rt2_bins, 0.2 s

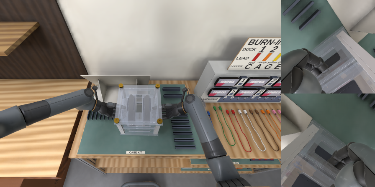R 507 -83 189, 5 100 -1, 9 -1 -100, 25, tips 16 28 122, 26 72 124, 6 67 124, -15 74 121. L 515 88 188, -3 -100 0, -9 1 100, 25, tips 16 -29 122, 26 -74 124, 6 -69 124, -15 -77 121. Base. Head -1 52. Camera 129 -1 816, 62 -1 -78, -1 -100 0

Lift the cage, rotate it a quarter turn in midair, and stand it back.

0 127 128 134 126 101 127 227 128 128 128 128 128 128 128 128 128 128 128 128 128 128 134 126 102 125 227 128 128 128 128 128 128 128 128 128 128 127 128 128 128 128 128 128
